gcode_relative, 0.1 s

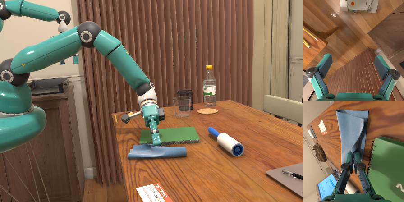R 202 -738 774, -55 -53 -64, 53 36 -76, 2. L 435 -61 1020, 0 0 -100, 0 100 0, 96. Camera -497 -1215 1094, 80 56 -21, 56 -83 -7

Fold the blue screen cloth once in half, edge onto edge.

T1 G91 G1 X0.9 Y0.8 Z-0.4 A0.0 B0.0 C1.2 S2.3
